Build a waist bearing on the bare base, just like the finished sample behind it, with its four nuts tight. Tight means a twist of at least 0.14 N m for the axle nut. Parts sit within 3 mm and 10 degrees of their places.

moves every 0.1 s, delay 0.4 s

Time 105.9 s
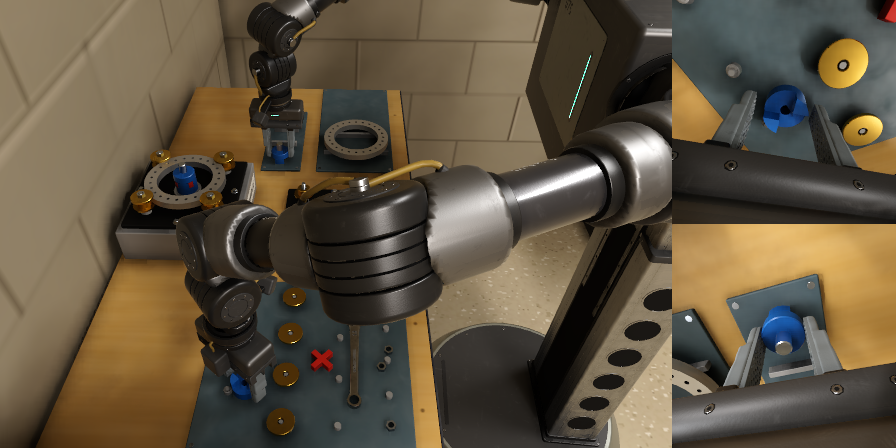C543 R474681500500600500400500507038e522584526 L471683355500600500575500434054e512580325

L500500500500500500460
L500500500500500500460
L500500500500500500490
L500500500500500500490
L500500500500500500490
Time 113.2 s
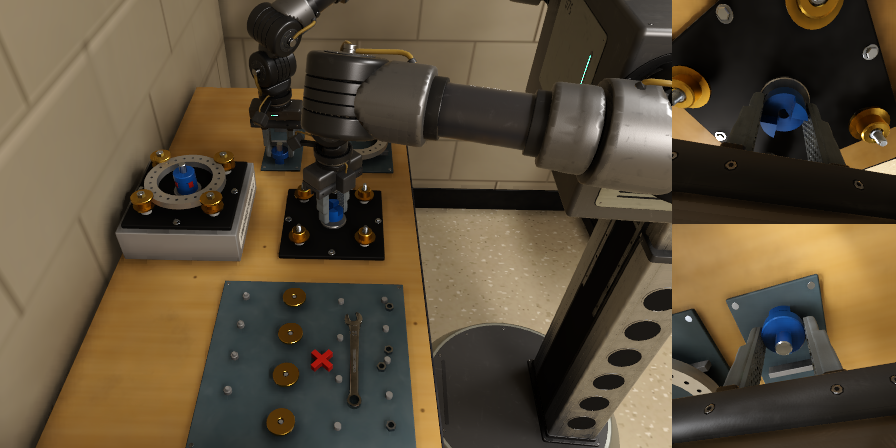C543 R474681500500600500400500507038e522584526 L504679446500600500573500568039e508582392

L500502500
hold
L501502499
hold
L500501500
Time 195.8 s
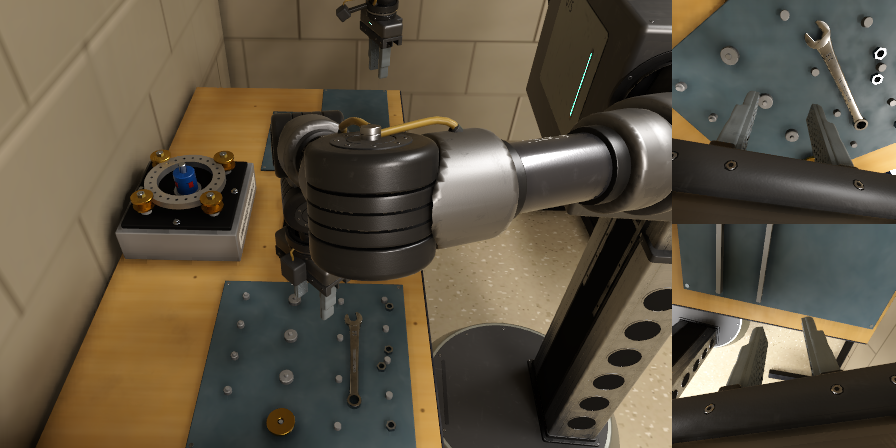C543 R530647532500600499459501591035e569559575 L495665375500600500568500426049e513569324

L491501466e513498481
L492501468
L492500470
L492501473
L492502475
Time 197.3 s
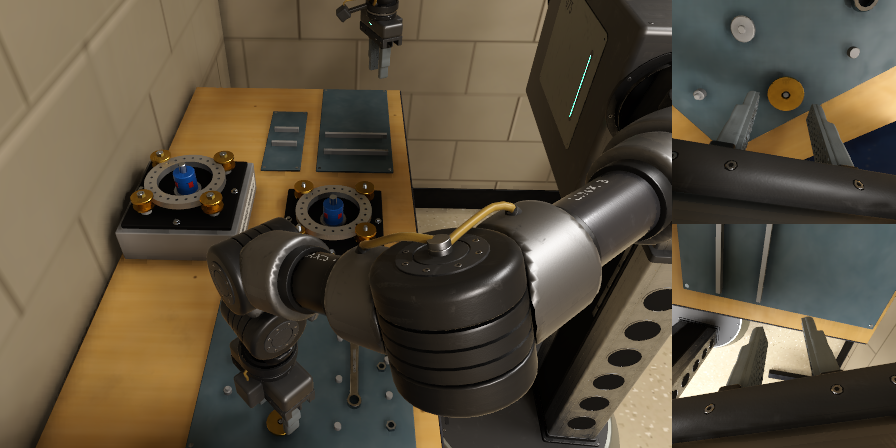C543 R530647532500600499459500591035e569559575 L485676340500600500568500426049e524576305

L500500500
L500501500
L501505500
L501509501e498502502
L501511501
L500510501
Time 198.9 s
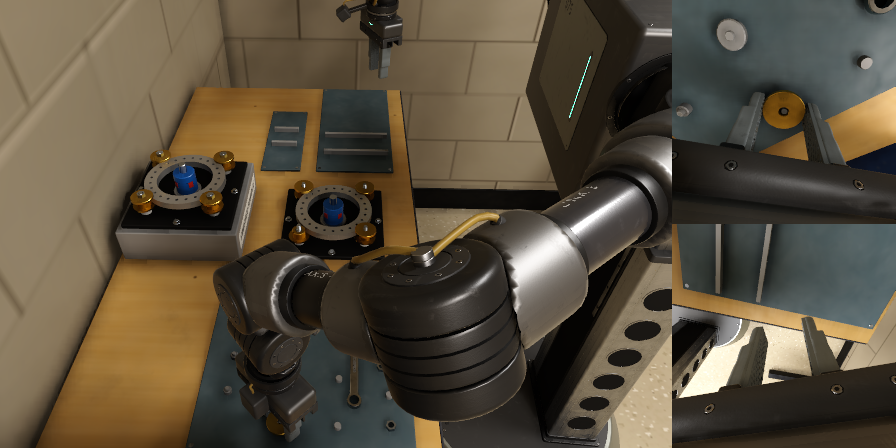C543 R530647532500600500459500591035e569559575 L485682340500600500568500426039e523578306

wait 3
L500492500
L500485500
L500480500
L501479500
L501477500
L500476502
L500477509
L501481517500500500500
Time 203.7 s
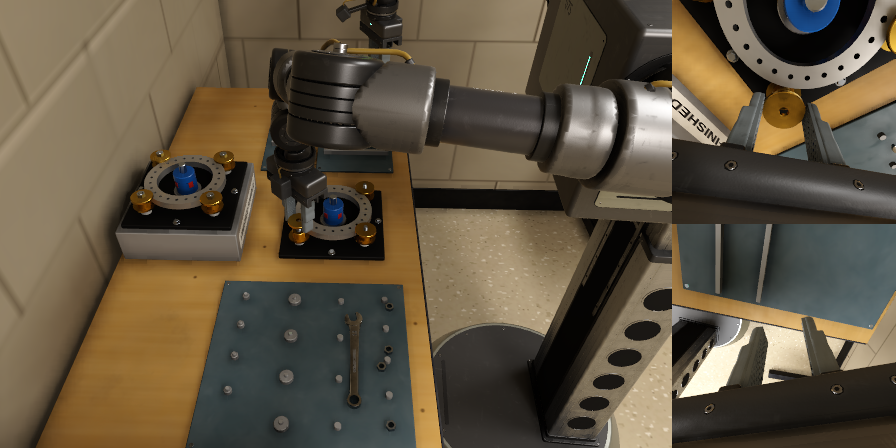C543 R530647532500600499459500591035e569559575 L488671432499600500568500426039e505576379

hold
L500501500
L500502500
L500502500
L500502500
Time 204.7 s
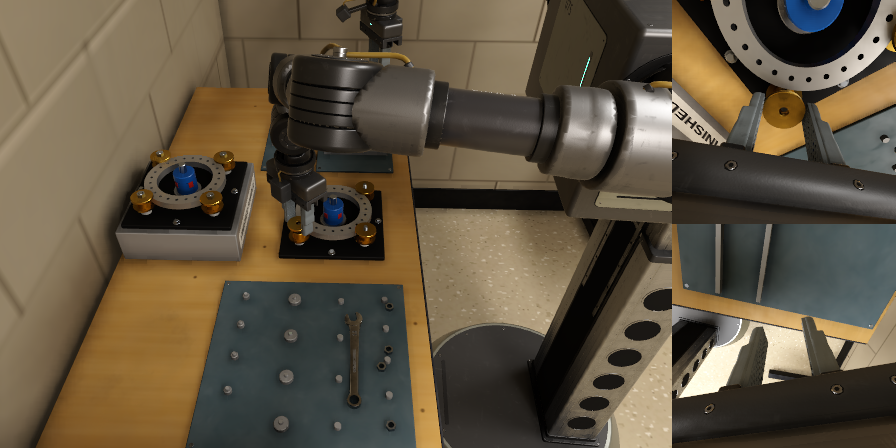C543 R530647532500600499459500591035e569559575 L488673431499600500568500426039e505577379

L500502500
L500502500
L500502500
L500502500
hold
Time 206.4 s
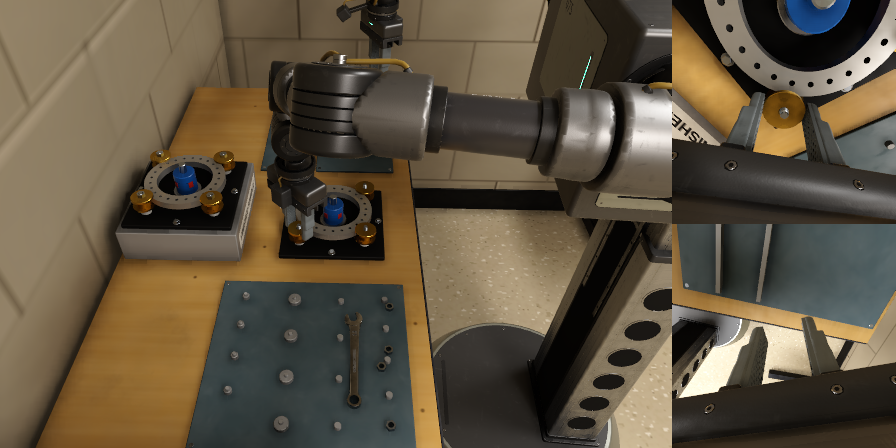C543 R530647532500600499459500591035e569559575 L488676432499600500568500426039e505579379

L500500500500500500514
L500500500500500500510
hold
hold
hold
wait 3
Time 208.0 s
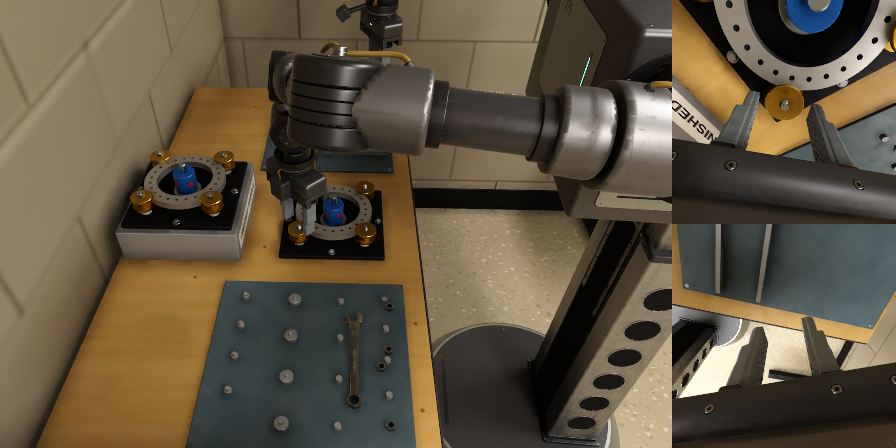C543 R530647532500600499459500591035e569559575 L488670431499600500568500426049e505575378

L508497480500494500500
L509500478500490500500
L509501476500488500500
L509502474500487500503
L510502472500486499500e501497473
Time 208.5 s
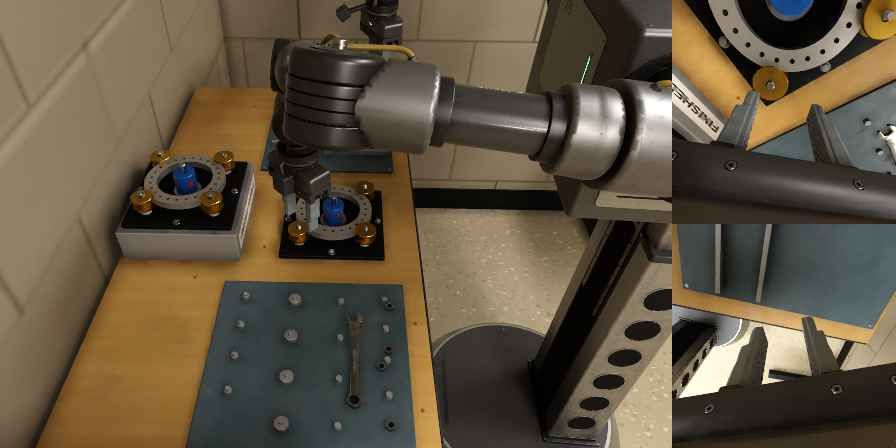C543 R530647532500600499459500591035e569559575 L490665425499600500570501429049e504572371

L512502472500485499495e502490475
L513501470500484500500
L514501468500484500490
L514501468500483500500
L513501467500482499497e507500468
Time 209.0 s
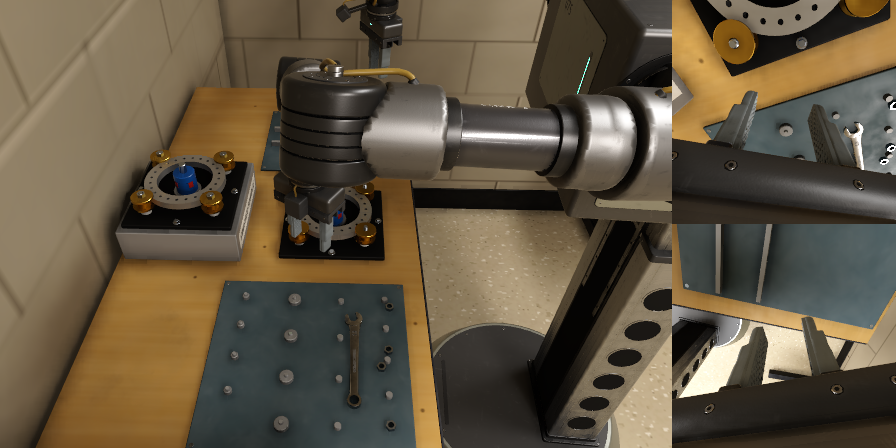C543 R530647532500600499459500591035e569559575 L495666412499600500585501448052e504571357

L514502466500482499500
L515502465500482500497
L514501465500481500500
L514502464500481500500
L514502464500481500500
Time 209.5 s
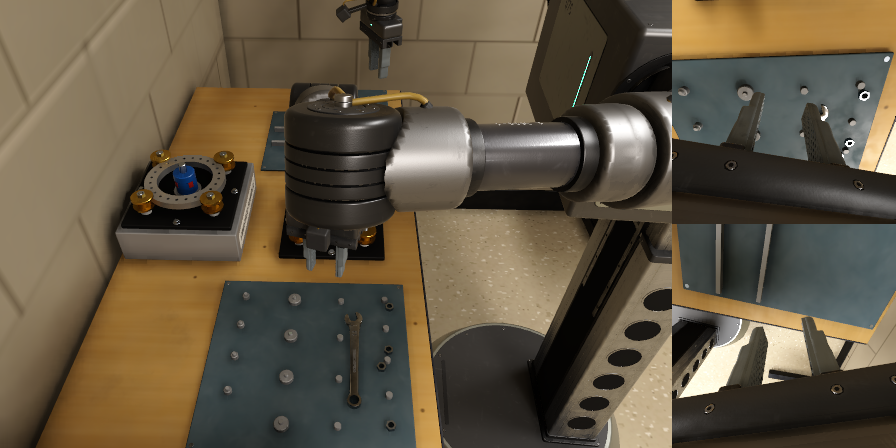C543 R530647532500600499459501591035e569560575 L502667395499600500597501477039e507571340

L514502464500481499495e516500466
L514502465500482499500
L514502466500482500497
L514502467500483500500
L513502468500484500500
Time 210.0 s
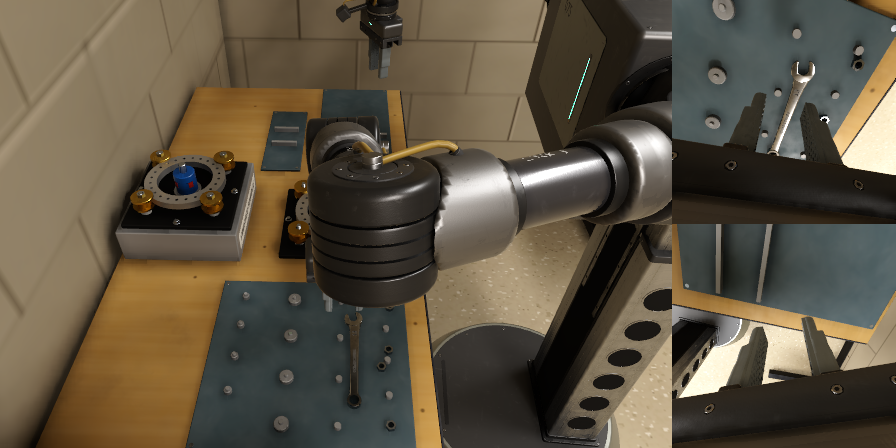C543 R530647532500600499459500591035e569559575 L509667376499600500599501511031e514573321

L513501469500484500500
L512501471500484500500
L511501473500485500500
L510501474500486499503
L510501476500487499500e520499480
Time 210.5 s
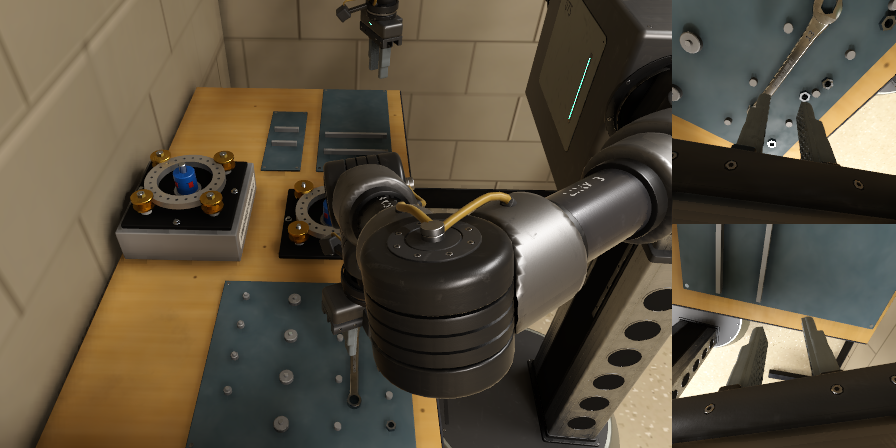C543 R530647532500600499459500591035e569559575 L516668359499600500591501540028e525574304

Re499499500 L509501478500489500495
L509502479499491500500
L508504481499493500500
L505506486500496500505
L504512489
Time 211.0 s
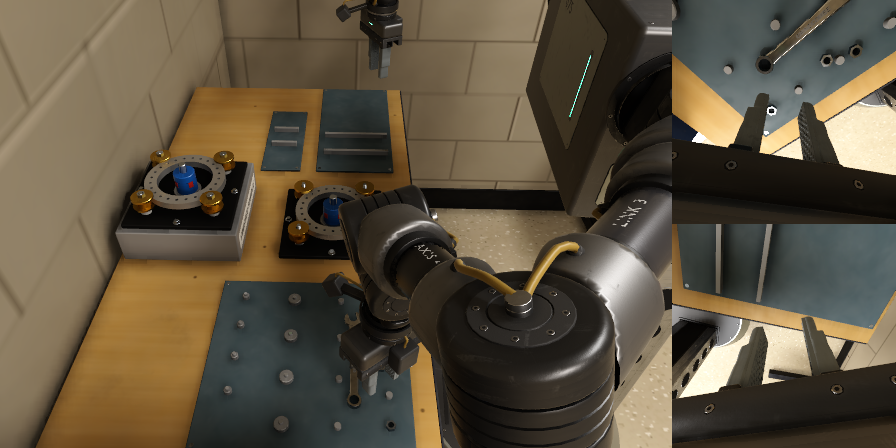C543 R530646532500600499459500591035e569558575 L521669346499600501579500562031e536575292

L503515494
L501515497
L500515499
L500514500
L500508500
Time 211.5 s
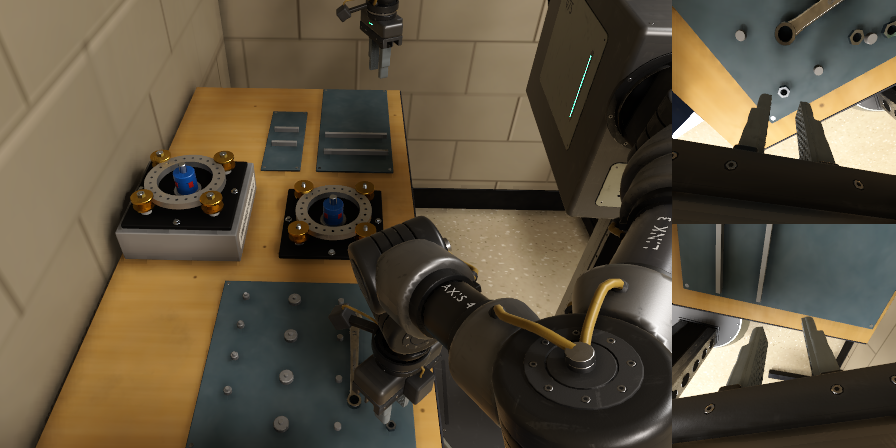C543 R530647532500600500459500591035e569559575 L524673339500600500575500567026e542579287

L500503500
hold
hold
L500501500
L501502501500502500500
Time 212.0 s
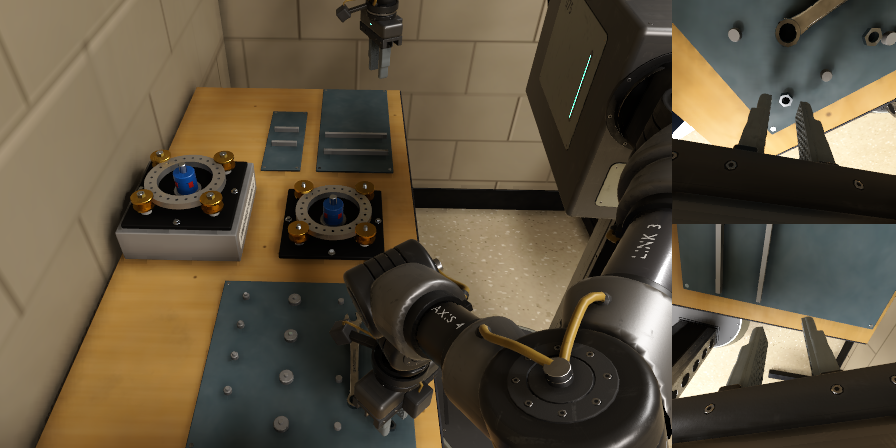C543 R530647532500600500459500591035e569559575 L524679339500600500575500567026e541582288

L501504501500503500500e498499502
Re500500500 L501505501500503500500
L501506500500502500500e498501501
L502507500500502500500
L499504501500503501500
L500505500500503500500
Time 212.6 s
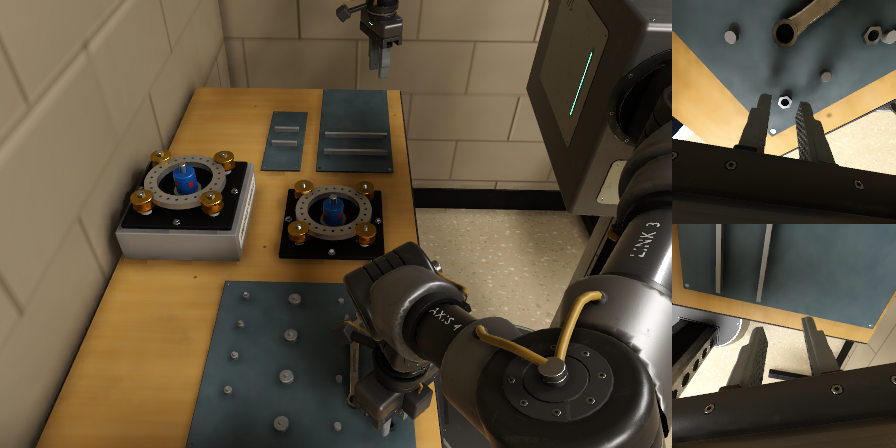C543 R530647532500600499459500591035e568558575 L524680339500600500577500564026e541582288

L500504499500503500500
L500503499
hold
hold
L500500500500500500474
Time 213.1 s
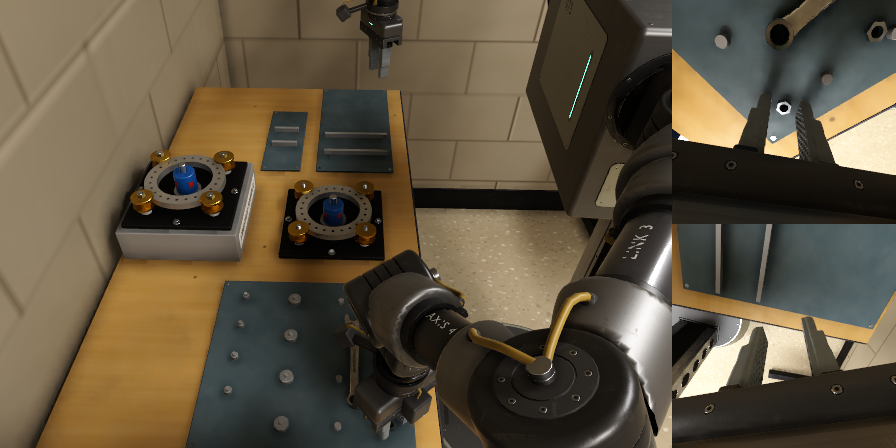C543 R530647532500600500459500591035e569559575 L524683339499600500580500560026e540583289

hold
hold
hold
hold
hold
hold
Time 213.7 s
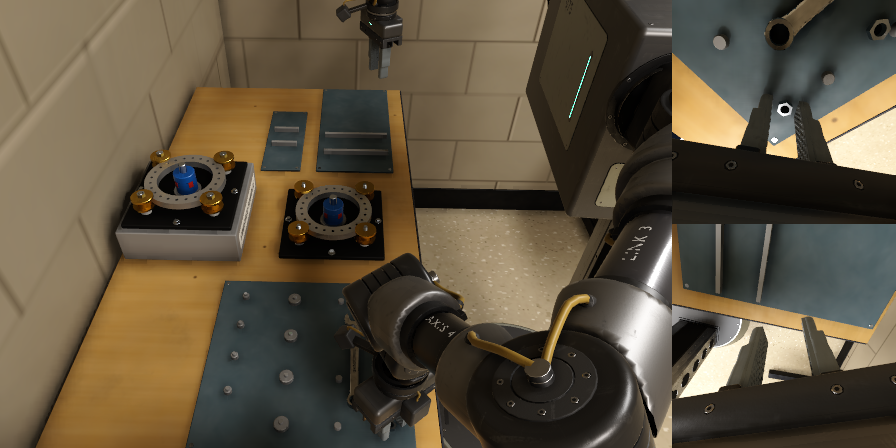C543 R530647532500600500459500591035e569559575 L524684339499600500580501560012e540584289

hold
L500492501
L500484502
L499479504
L499480507
L499483514
L499488521
L498492528
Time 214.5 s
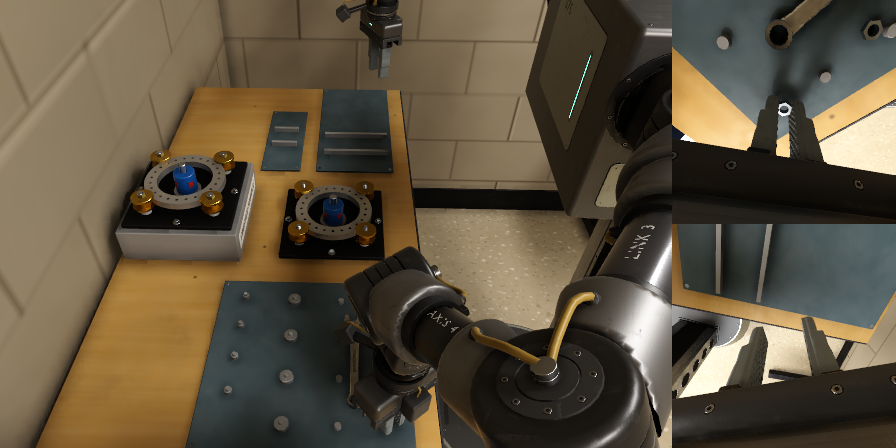C543 R530647532500600500459500591035e569559575 L524679339499600500580501560012e541581288

L497495534e470493529
Re500500500 L498496538
L499496540
L498495544
L499497545
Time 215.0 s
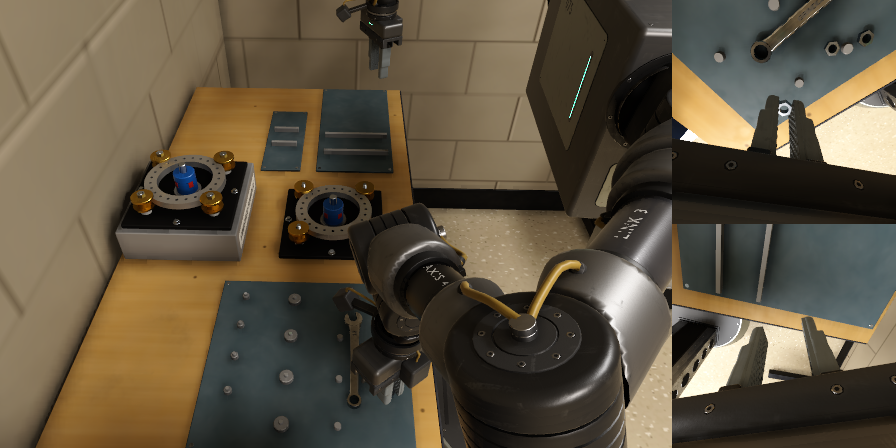C543 R530647532500600500459500591035e569560575 L524672349499600500580501560012e531577297

L498495547
L498495549
L498495550
L498494550
L497495548
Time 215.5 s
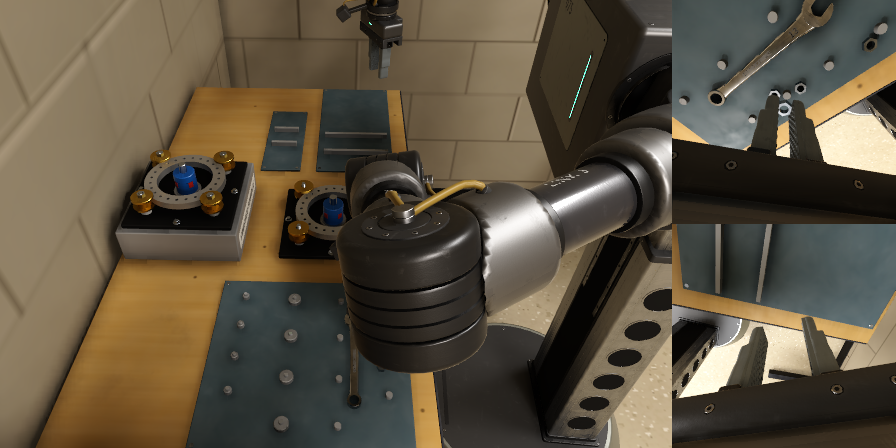C543 R530647532500600500459500591035e569559575 L523670371499600500580501560012e514575320

L497497546
L497499544
L498500541e495498542
L497500538
L497499535
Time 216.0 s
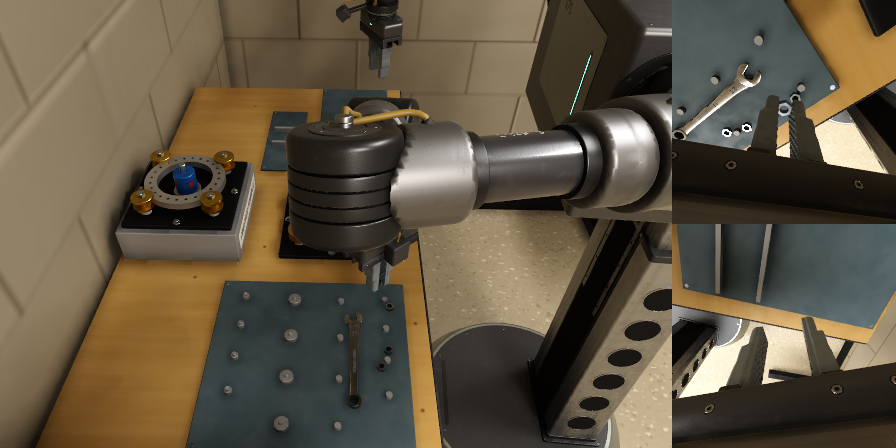C543 R530647532500600500459500591035e569559575 L522668397500600500580501560012e505574347

L497498532
L498500528
L498500525
L498500523
L498503519
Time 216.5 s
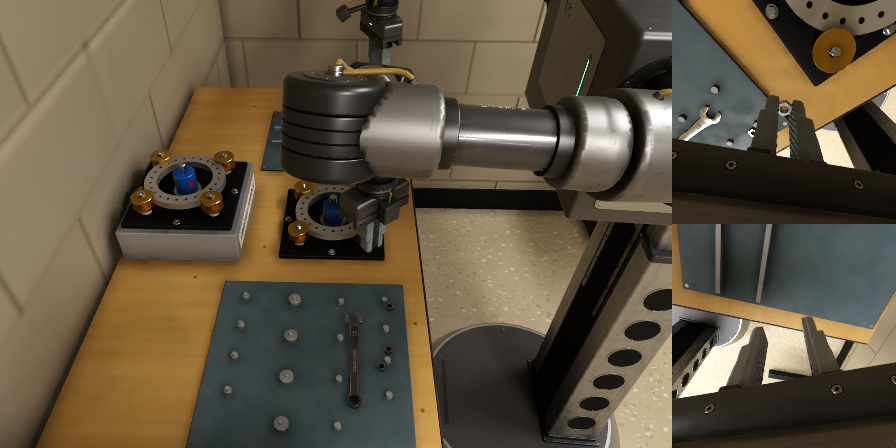C543 R530647532500600499459500591035e569560575 L520668417500600500580501560012e504574366

L499506514
L500506507
L500502502
L500500500
hold
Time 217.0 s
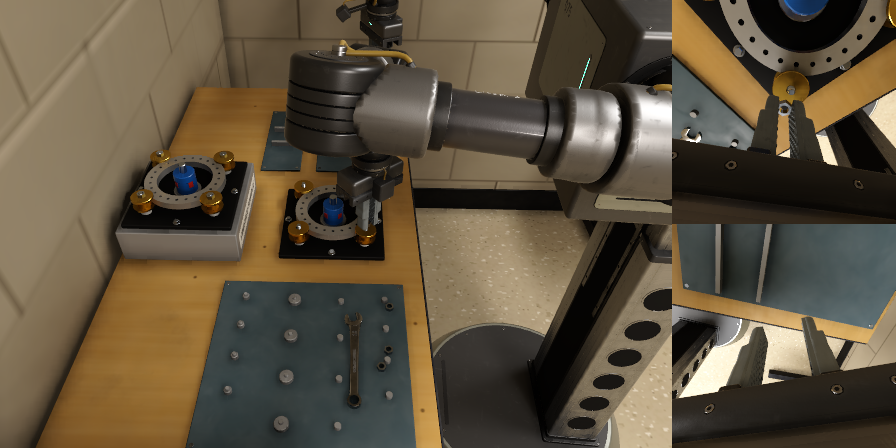C543 R530647532500600499459500591035e569560575 L520668429500600500580501560012e505575377

hold
hold
L500501500
hold
L500502499
hold
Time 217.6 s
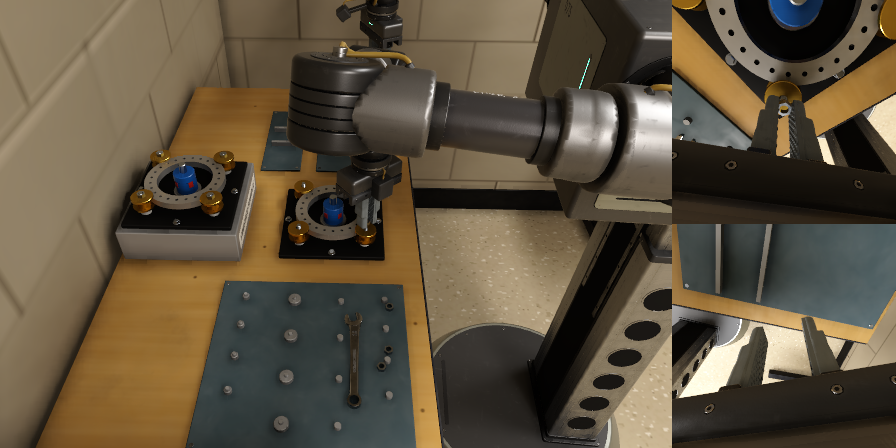C543 R530647532500600499459500591035e569560575 L519670430499600500580501560012e505576377

L500502500
L500503500
L500503500
L500503500
L500502500
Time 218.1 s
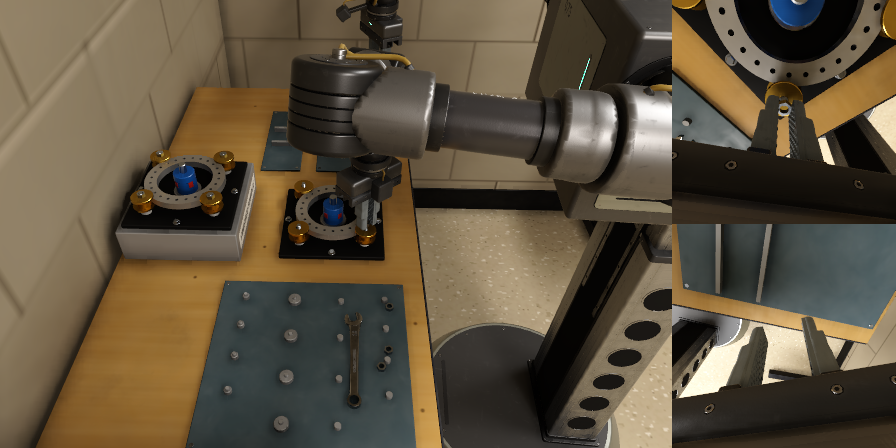C543 R530647532500600499459500591035e569560575 L519670430499600500580501560012e505577377

L500502500
L500500500
hold
hold
hold
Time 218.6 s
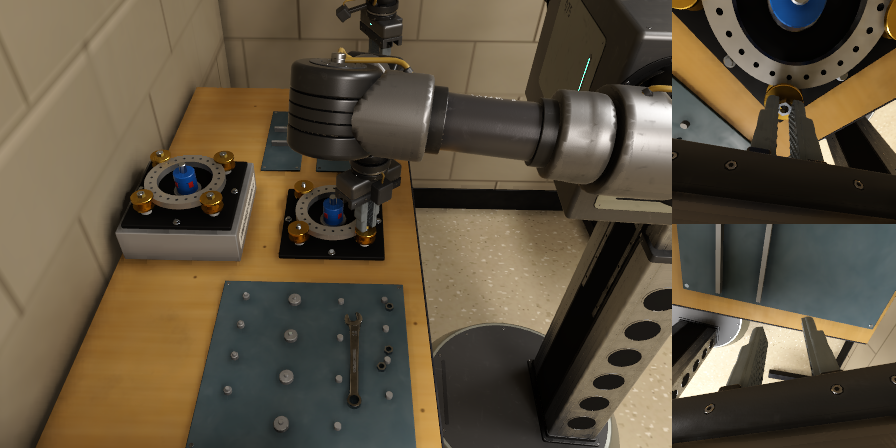C543 R530647532500600499459500591035e569560575 L519672430499600500580501560012e505578377

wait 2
L500500500500502500500
L500501500500519500500
L500501499500539500500
L500502499500551500500
L500502500499553500500
L500502500499553500500
L500502499500553500500
L500502499500554500500
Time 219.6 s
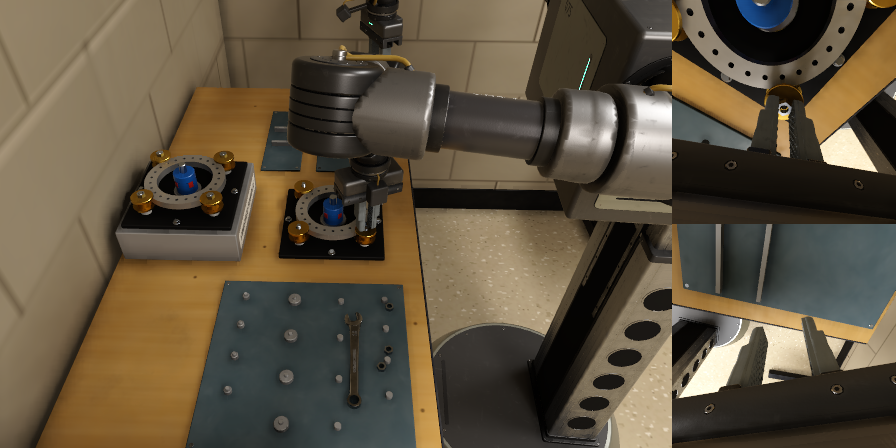C543 R530647532500600499459500591035e569560575 L519672430499600500598500519012e505576377

L500502500499554500500
L500502500499553500500
L500502499500552500500
L500502500500553500500
L500502500499553500500
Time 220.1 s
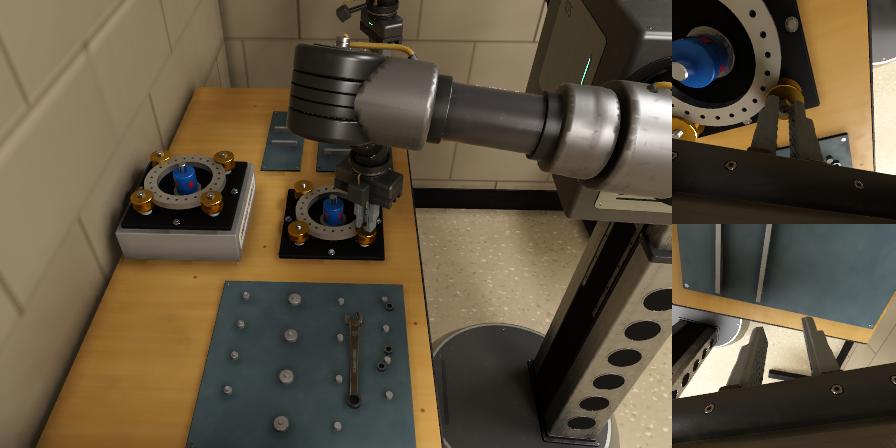C543 R530647532500600499459500591035e569560575 L519672430499600500572500430012e505573379

L500502500499553500500
L500502500500554500500
L500502500500553500500
L500502500500553500500
L500502500500553500500
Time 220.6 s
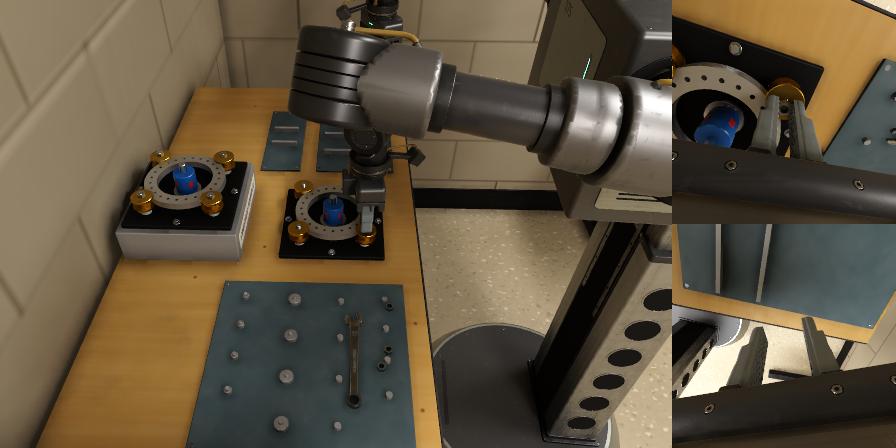C543 R530647532500600500459500591035e569560575 L519672430499600500485500401012e506570381

L500502500499553500500
L500502500499553500500
L500502500500553500500
L500502500500554500500
L500502500499553500500
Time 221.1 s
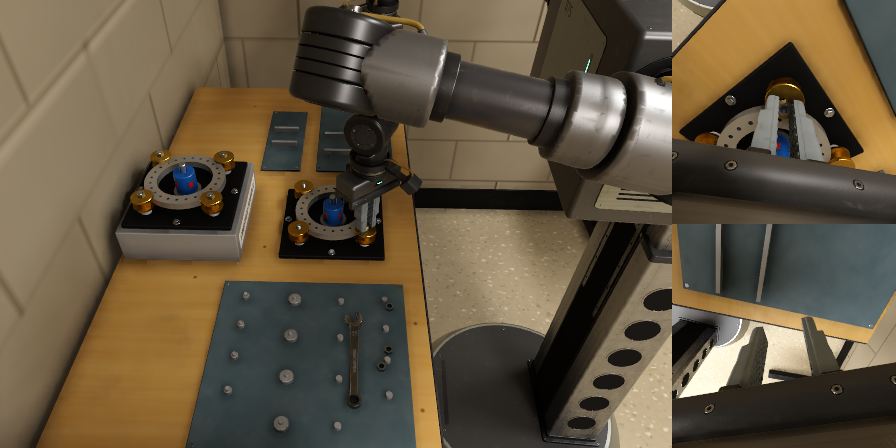C543 R530647532500600500459500591035e569560575 L519672430499600500411499454012e507566383

L500502500499553500500
L500502500500553500500
L500502500500554500500
L500502500499553500500
L500502500499542500500
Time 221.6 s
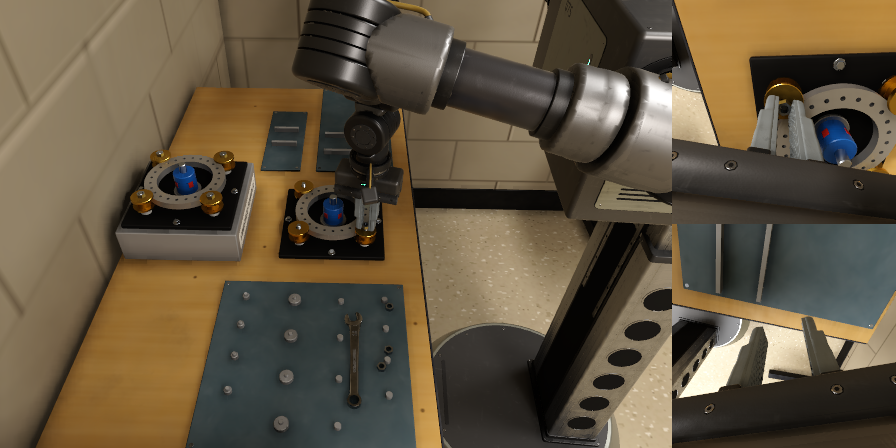C543 R530647532500600500459500591035e569560575 L519672430499600500411499546012e508562385

L500502500500521500500
L500502500500506499500
hold
L500502500500500500500
hold
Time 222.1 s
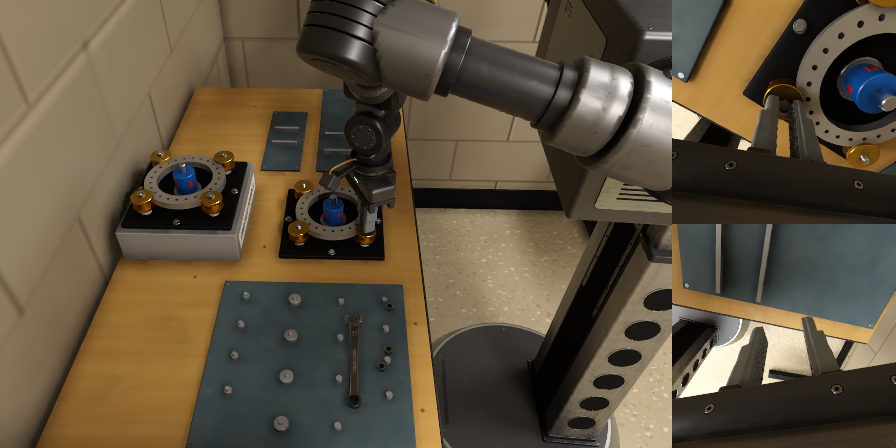C543 R530647532500600499459500591035e569560575 L519672430499600500467500594012e509559387

hold
L500502500500499500505
hold
hold
hold
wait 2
